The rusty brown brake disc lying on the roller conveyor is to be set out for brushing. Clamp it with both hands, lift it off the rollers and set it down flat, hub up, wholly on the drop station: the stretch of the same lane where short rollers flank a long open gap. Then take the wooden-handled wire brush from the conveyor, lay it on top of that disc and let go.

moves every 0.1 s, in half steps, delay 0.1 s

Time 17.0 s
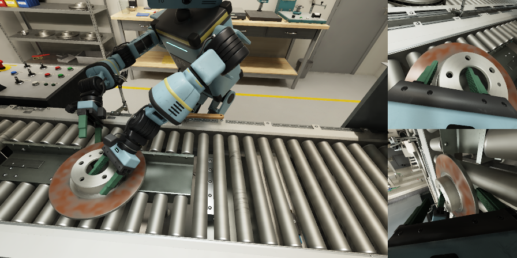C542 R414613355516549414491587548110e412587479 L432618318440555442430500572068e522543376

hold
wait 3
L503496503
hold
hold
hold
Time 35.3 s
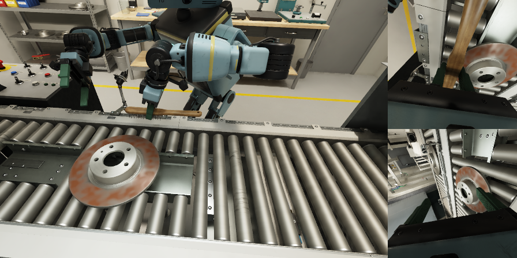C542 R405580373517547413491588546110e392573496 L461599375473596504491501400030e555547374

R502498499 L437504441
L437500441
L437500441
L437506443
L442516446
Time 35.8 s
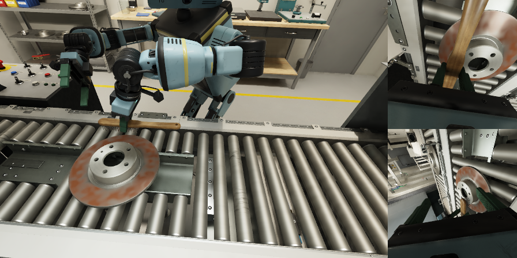C542 R406579373517547413491588546110e392573495 L443600359473596504491501400030e536546374

L457526461
L472534477
L486534489
L495528497
L498520499
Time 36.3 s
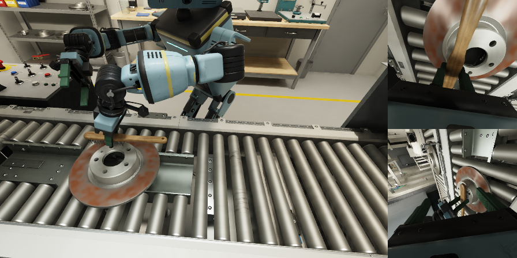C542 R406579373517547413491588546110e392573495 L435607352472596503491501400030e523549374

L498516501
hold
L500500500
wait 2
L500500500500500500540
L500500500500500500540
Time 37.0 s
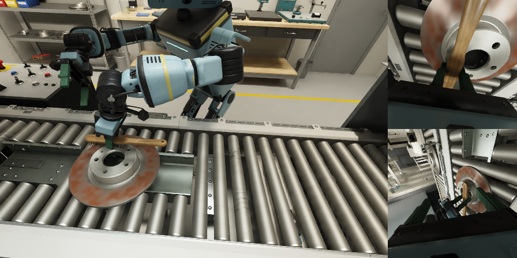C542 R406579373517547413491588546110e392573495 L434610352472596503491501400032e523551374

L500500500500500500540
L500500500500500500529
hold
hold
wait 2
L502492499
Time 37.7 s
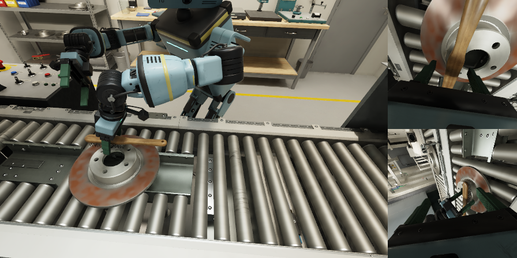C542 R406579373517547413491588546110e392573495 L434610352472596503491501400076e523551374

L506474498
L510454499
L516438499
L524426503e524476503
L532424509e532476503
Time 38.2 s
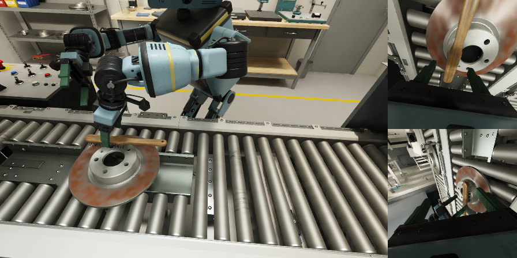C542 R406579373517547413491588546110e392573495 L437599351472596503491500400076e525547374

L535428513
L536432516
L534442515
L526456511
L517474508
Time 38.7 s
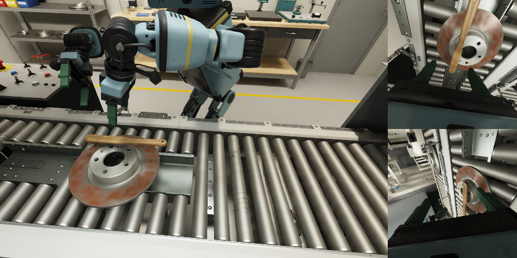C542 R406579373517547413491588546110e392573495 L447580355472596503491500400076e535539376

L507488502
hold
hold
hold
hold
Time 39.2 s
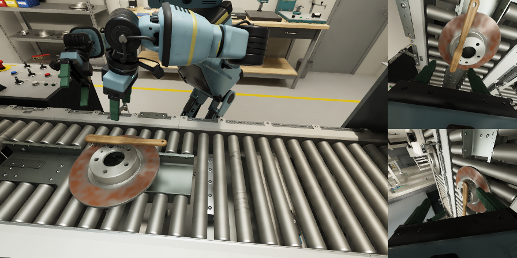C542 R406579373517547413491588546110e392573495 L448578356472596503491501400076e536539376

hold
hold
hold
hold
hold
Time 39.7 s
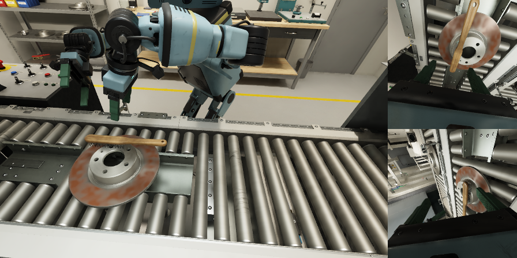C542 R406579373517547413491588546110e392573495 L448578356472596503491501400076e536539376

done
